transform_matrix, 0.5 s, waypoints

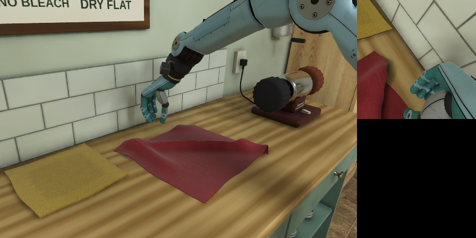R 782 -589 952, -10 7 -99, 93 -36 -12, 26, tips 15 26 125, 21 67 125, 4 67 125, -13 68 122, -28 70 109. Camera 710 195 1285, 0 -92 -39, -100 -2 3
matrix: 0.366 0.925 -0.099 0.782 0.930 -0.361 0.065 -0.589 0.025 -0.116 -0.993 0.952; gripper: 0.026; thumb: 0.015 0.026 0.125; index: 0.021 0.067 0.125; middle: 0.004 0.067 0.125; ring: -0.013 0.068 0.122; little: -0.028 0.070 0.109

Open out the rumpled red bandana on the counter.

matrix: -0.044 0.999 0.001 0.684 0.999 0.044 0.003 -0.674 0.003 0.001 -1.000 0.944; little: -0.029 0.069 0.110
